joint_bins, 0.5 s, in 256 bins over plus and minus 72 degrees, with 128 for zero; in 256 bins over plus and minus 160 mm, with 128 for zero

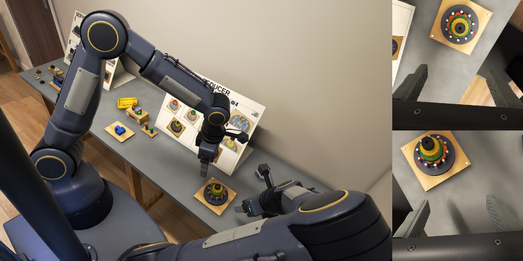R joints 28 29 18 115 1 29 -85, 433 -194 103, 16 45 -88, 94 -35 -1, 79. L joints -35 40 2 97 -21 57 -14, 409 -26 173, 0 0 -100, -90 -44 0, 82. Torso joints 530. Base. Camera -13 -326 809, 54 47 -70, 71 -70 8

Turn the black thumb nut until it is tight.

done
